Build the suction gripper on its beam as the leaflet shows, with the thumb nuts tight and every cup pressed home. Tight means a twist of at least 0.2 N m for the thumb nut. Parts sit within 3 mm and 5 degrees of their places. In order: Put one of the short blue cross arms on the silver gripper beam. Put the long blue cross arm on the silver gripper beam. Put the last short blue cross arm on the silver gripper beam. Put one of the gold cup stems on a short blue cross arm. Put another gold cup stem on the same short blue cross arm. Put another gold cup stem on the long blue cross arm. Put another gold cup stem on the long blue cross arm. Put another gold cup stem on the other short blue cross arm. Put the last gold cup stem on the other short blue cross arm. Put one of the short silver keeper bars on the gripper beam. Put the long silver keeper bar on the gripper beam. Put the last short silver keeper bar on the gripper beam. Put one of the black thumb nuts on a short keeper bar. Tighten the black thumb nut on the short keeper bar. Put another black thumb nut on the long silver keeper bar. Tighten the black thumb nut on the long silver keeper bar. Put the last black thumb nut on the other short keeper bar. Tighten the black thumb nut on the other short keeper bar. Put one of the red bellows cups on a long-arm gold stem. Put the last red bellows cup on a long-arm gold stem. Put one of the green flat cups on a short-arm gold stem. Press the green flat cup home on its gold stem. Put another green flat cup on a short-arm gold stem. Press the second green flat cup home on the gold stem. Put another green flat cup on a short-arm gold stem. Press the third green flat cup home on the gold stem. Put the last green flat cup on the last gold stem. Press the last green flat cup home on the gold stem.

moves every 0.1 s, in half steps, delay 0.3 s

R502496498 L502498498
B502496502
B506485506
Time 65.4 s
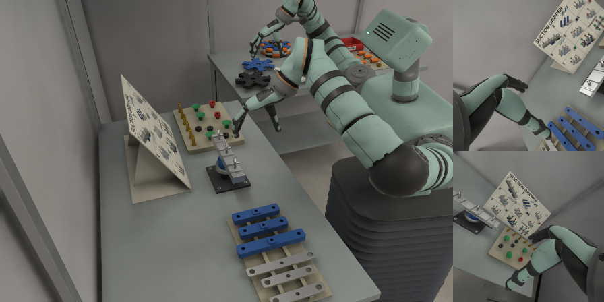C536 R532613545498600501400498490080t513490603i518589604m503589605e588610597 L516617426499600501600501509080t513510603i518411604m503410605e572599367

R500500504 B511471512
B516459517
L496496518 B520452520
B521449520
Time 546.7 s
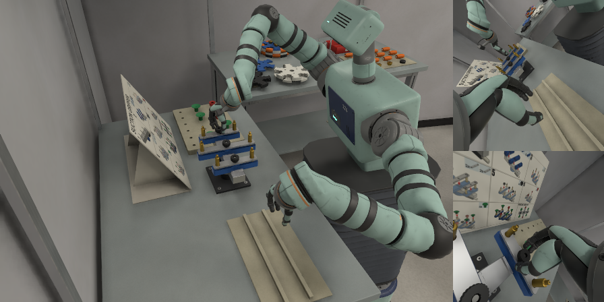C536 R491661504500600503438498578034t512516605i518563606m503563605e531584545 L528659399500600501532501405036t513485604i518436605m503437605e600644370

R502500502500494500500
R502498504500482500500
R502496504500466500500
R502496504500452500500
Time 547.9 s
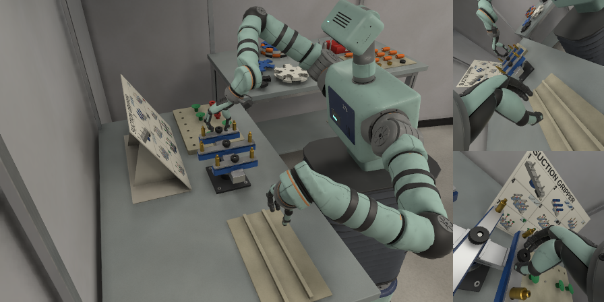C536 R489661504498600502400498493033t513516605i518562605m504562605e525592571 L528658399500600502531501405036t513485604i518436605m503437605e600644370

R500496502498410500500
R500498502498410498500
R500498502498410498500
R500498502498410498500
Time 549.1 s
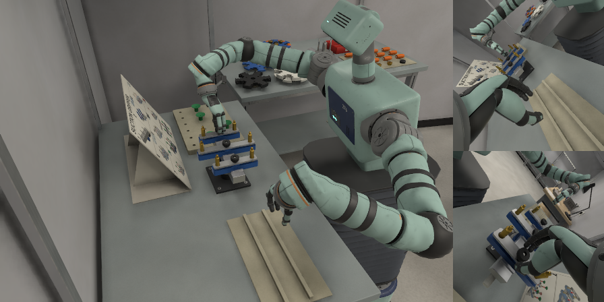C536 R488661500499600497545498411033t513516605i518562605m504562605e516623584 L528659399500600501531501405036t513485604i518436605m503437605e600644370

Re496510492
hold
hold
R502498502
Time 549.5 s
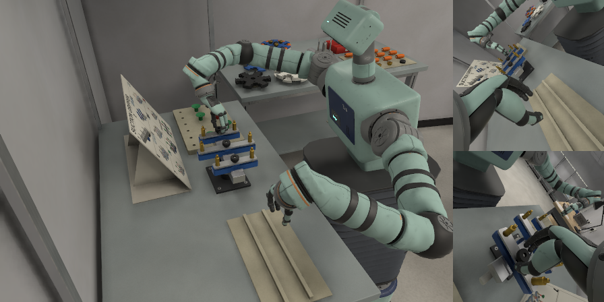C536 R488661500499600497559498419033t513516605i518562605m504562605e515624580 L528659399500600501531501405036t513485604i518436605m503437605e600644370

Rt500505500i500496501m500495500
hold
Rt500505500i500495500m500495500
Rt500505500i500493500m500495500
Rt499500500i500493500m500495500
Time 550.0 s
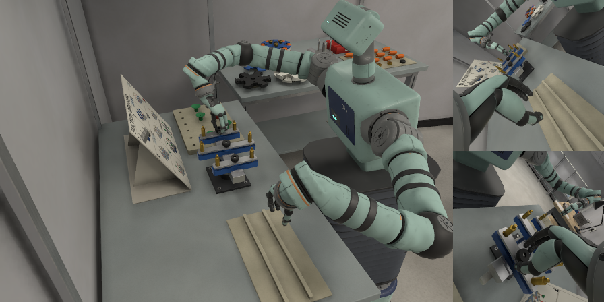C536 R488661500500600497559498419029t513519605i518561606m504560605e515625580 L528659399500600501531501405036t513485604i518436605m503437605e600644370

Rt500499500i500496500m500495500
Rt500504499m500499499
Rt501511498i499494498m500499499
R500498504500506500500t501516496i499491497m500497498
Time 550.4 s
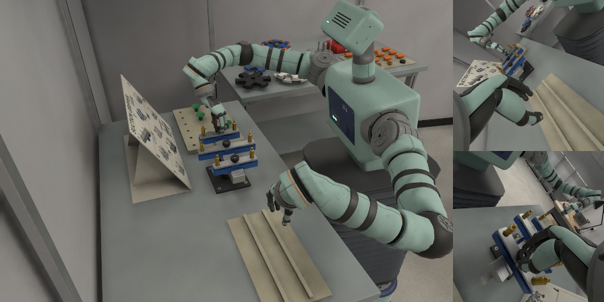C536 R488661500500600497559498419022t513520605i518555606m503554606e515625580 L528659399500600501531501405036t513485604i518436605m503437605e600644370

R500498504500516500500t501516496i499490497
R500498502500528500500i499489497m500495499
R502498502500540500500
R502498502500552500500
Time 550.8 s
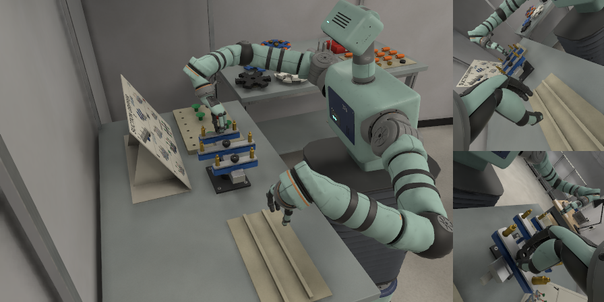C536 R488661500499600497554498416019t513523604i518555606m503554605e515625581 L528659399500600501531501405036t513485604i518436605m503437605e600644370

R500498502500564500500m500496498
R500498502498570500500
R502496502498572502500e521460527
R502496502500574500500
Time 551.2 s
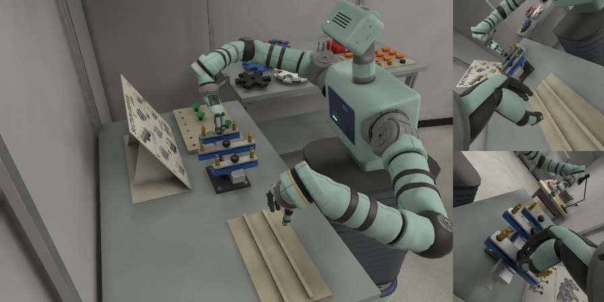C536 R488661501499600498525499403018t512523605i518554606m503553606e517623586 L528659399500600501531501405036t513485604i518436605m503437605e600644370

R500498502500574500500
R502498502498572500500
R502496502498572500500
R502496502500574500500
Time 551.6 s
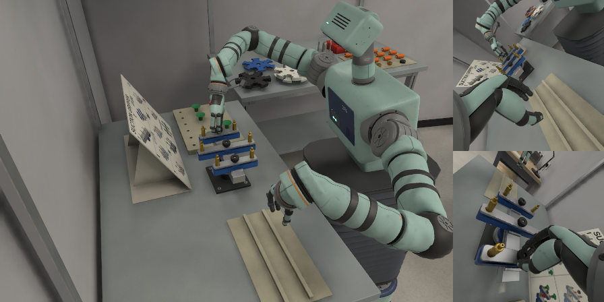C536 R487661502498600499463499407018t512523605i518554606m503553605e523612593 L528658399500600501532501405036t513485604i518436605m503437605e600644370

R502498502500574500500
R502498502500574500500
R502496502500574502500
R502498502500574502500
